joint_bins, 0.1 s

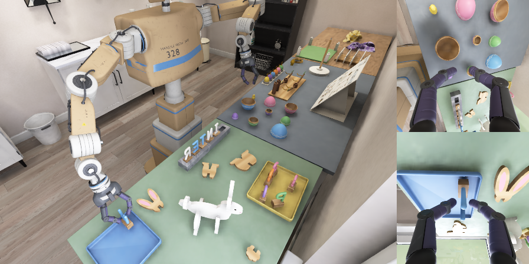R joints 73 69 -109 47 -37 23 -7, 394 -671 829, 35 1 -94, 2 100 2, 24, tips 0 -21 146, 0 20 147. L joints 107 43 -113 131 -71 -19 -5, 377 267 958, 34 -1 -94, 94 -1 34, 23, tips 0 20 146, 0 -20 146. Torso joints 541. Base. Camera 846 -764 1547, -49 57 -66, 77 63 -2

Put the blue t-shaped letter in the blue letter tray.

136 133 128 136 120 124 125 48 128 128 128 128 128 128 128 128 128 128 128 128 128 46 128 128 128 128 128 128 128 128 128 128
